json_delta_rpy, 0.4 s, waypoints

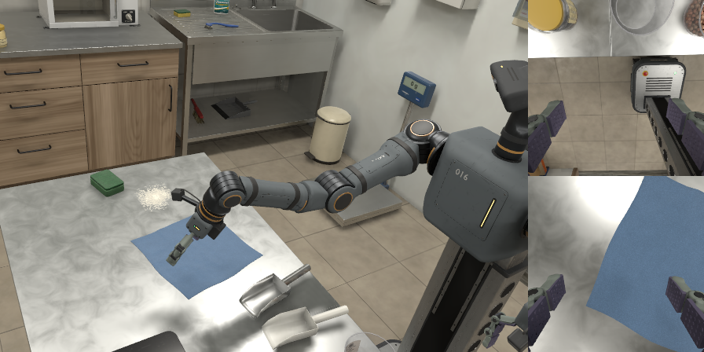R 733 -309 92, 30 -28 -91, -81 -59 -8, 106. L 402 338 238, 0 0 -100, 0 -100 0, 106. Camera 1118 483 900, -50 -67 -54, -84 52 14

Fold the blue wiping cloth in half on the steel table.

{"right": {"position": {"x": 9.5, "y": 60.4, "z": 13.3}, "rotation": {"roll": -6.8, "pitch": 0.7, "yaw": 4.0}}, "left": {"position": {"x": -0.1, "y": 0.1, "z": 0.0}, "rotation": {"roll": -0.1, "pitch": -0.1, "yaw": 0.0}}}
